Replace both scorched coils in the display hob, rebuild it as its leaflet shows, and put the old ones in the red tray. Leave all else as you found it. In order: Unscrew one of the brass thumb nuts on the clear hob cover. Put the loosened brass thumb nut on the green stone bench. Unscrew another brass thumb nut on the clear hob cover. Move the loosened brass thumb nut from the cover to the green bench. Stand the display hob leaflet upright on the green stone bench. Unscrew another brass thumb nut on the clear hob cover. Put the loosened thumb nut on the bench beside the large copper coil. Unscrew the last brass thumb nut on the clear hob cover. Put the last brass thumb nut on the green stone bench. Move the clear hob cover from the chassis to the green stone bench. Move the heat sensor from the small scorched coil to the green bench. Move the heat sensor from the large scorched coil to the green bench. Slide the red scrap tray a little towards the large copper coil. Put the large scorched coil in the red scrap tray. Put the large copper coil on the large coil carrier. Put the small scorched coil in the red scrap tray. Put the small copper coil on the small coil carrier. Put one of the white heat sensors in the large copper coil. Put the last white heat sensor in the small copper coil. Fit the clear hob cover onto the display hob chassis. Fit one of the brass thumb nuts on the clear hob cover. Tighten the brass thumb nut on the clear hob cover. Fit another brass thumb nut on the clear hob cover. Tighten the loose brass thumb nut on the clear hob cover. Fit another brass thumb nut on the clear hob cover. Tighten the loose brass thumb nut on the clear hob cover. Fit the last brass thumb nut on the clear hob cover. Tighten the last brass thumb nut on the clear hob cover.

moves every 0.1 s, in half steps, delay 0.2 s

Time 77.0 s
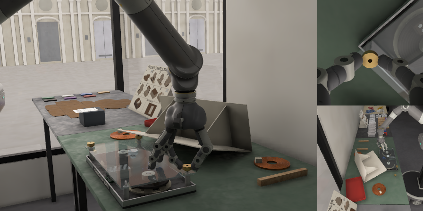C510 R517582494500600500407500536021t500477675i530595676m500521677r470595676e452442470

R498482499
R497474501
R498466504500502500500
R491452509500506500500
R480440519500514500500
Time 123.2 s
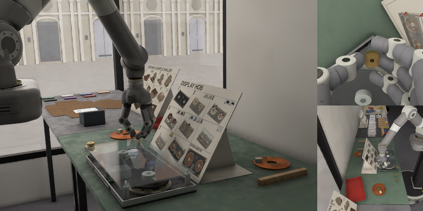C510 R477582582500600500600500493022t500480675i530510675m500525679r470511675e434433543

R505500498500390500500
R504500500500388500500t500515494
R506502501500388500500t500516494i500499500m500484495r500499500
R505500503502390501500
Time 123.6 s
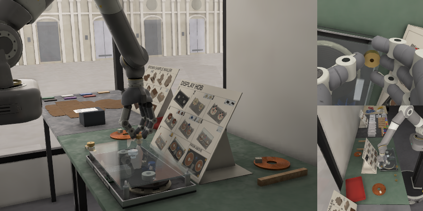C510 R477582581500600500564500577022t500480675i530511675m500525679r470511675e441432537

R505500503502388501500m500483495
R503502504500388500500i500499500
R503502504500388500500m500484495
R501502503502388501500
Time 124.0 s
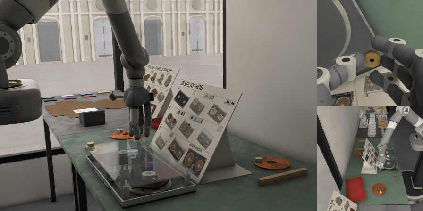C510 R478582581500600500495500600022t500480675i530510675m500525679r470511675e449433531

R500502504502388501500t500514494i500501500
R500502504500388500500t500514495r500501500
R498502504500388500500t500513495
R496502503500390500500
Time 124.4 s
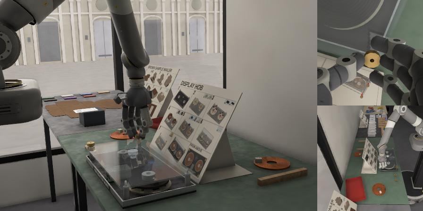C510 R478582581500600500421500562022t500480675i530510675m500525679r470511675e457435525

R496502503502390501500
R495502502502388501500
R496502500500390500500
R496502500500398500500t500515494r500499500
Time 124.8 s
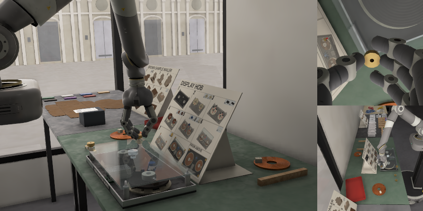C510 R478582582500600500402500482022t500479675i530510675m500525679r470511675e463438519

R495502497500434500500
R495502497500476500500
hold
hold
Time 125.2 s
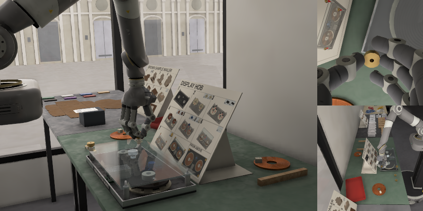C510 R478582582500600501422501437022t500479675i530510675m500525679r470511675e466440516

R500500500500500500500
hold
R498500499
hold
R500500500
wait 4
R497500496t500507498m500491498
R495502496499502502500t500499500m500499500
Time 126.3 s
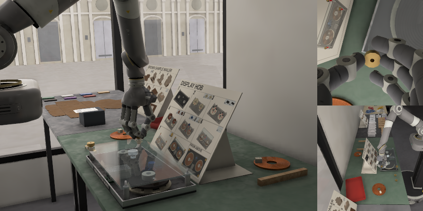C510 R478582582501600501422501437022t500480675i530510675m500525679r470510675e466440516

Rt500499500i500502500m500502500r500502500
R497502496500506500500t500498499i500503500m500503500r500503500
R497500496500518500500t500498499i500505500m500504500r500505500
R498500499500532500500t500495499i500510501m500505499r500509501
R500500500500556500500t500495500i500511502m500501499r500510502
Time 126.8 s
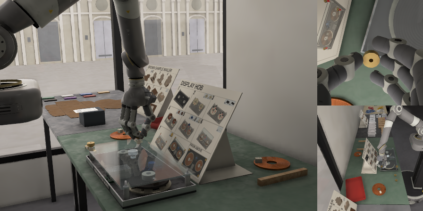C510 R478582582500600500420500440028t500476676i530512675m500527679r470513675e466440516

R500500500500580500500i500509502m500498499r500509502
R500500500500596500500t500498501i500506502m500497500r500506502
R500500500500604500500r500504501
R500500500500608500500i500502501
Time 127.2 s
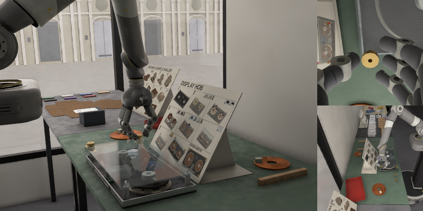C510 R478582581500600500401500486034t500471675i530524677m500528678r470523677e462437520

R500500500500610500500t500501500
R500498500499612502500
R500498500500614500500
R501500498500614500500
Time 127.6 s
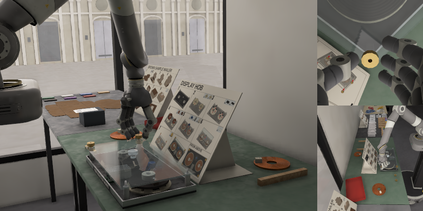C510 R478582582500600500424500565033t500471676i530526678m500527678r470526677e456435525

R500500500500614500500
R500500500500614500500
R500500500500614500500
R500500500500614500500
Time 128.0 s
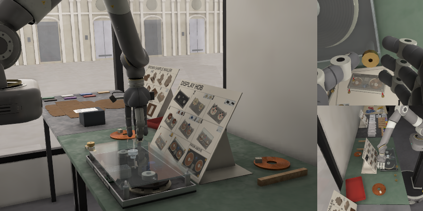C510 R478582582500600500503500600032t500471676i530526678m500527678r470526678e449433531

R500500500500614500500
R499500497500614500500
R498500499500614500500
R500500500500614500500
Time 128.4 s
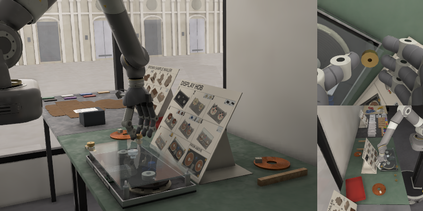C510 R478583582500600500579500561032t500471676i530526678m500527678r470526678e441433538

R500500500500614500500
R500500500500614500500
R500500500500614500500
R500500500500614500500
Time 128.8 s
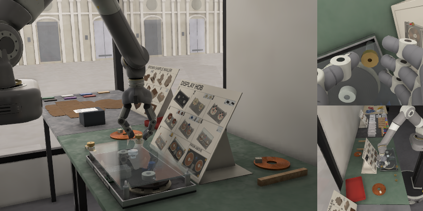C510 R478582582500600500597500477032t500471676i530526678m500527678r470526678e433433544

R500500500500614500500
R500502500498614499500
R499502497498614499500
R500500500500614500500
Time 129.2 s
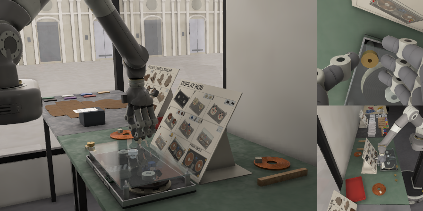C510 R478583581500600500533500406032t500471676i530526678m500527678r470526678e424437551

R500500500500614500500
R500500500500612500500
R500502500500610500500
R500502500498574499500
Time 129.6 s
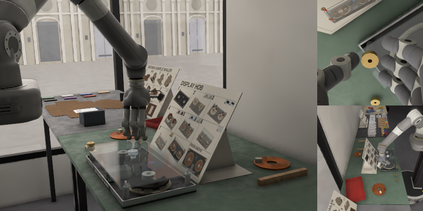C510 R478583582500600500457500410032t500471676i530526678m500527678r470526678e414442558

R500500500498528499500
R501500498
hold
Rt500503500i500498500m500497500r500499501
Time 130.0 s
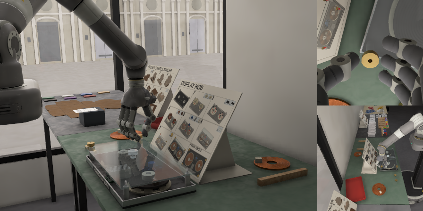C510 R478583582500600500422500437032t500471676i530526678m500527678r470526678e410445561

Rt500505500i500495500m500495500r500491501
Rt500505500m500495500r500496500
R500498500t500505500i500495500m500495500r500494500
Rt500500499i500495500m500499500r500496500
